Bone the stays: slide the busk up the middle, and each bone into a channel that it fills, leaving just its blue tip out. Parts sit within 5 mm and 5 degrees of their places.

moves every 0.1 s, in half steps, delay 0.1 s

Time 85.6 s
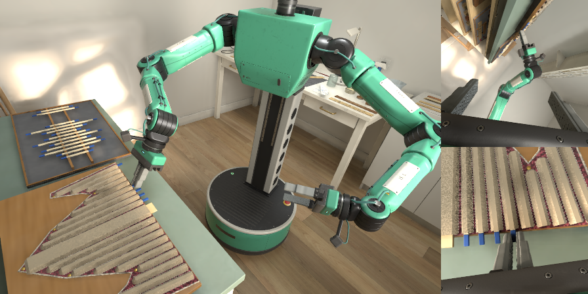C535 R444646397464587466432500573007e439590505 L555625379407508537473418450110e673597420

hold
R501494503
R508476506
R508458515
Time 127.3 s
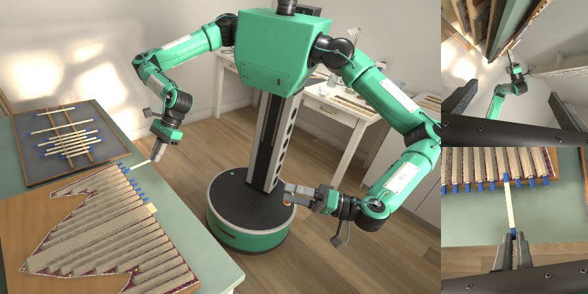C535 R454641423465587465429499571007e428594525 L555625378407508537473418450110e673597420

R495518502
R499510502
hold
hold
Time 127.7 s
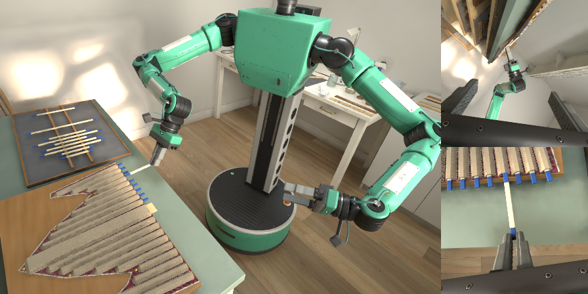C535 R453645423465587465429500570007e429595525 L554625379407508537473418450110e672597420

R498498504
hold
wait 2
R498498504
hold
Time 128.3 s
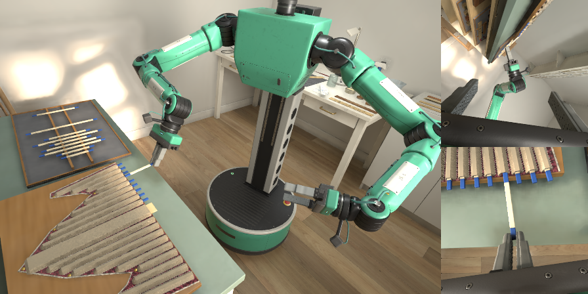C535 R453645423465587465429500570007e429595525 L555625379407508537473418450110e673597420

hold
hold
R501502503
R502504501
R502504501
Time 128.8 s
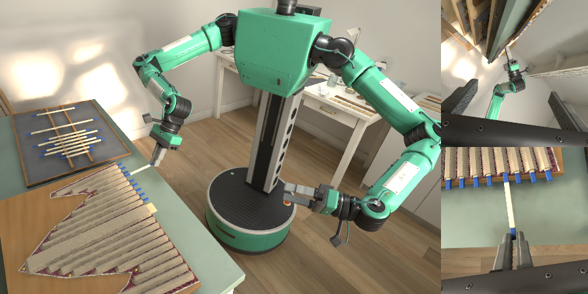C535 R453646423465587465429500570007e429595525 L555625379407508537473418450110e672597420

R500500500
R497498496
R494498493
R493498492
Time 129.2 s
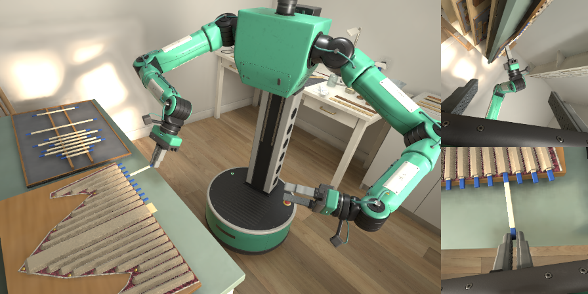C535 R453646422465587465429500570007e429596525 L555625379407508537473418450110e672597420

R492496494
R493496497
hold
hold
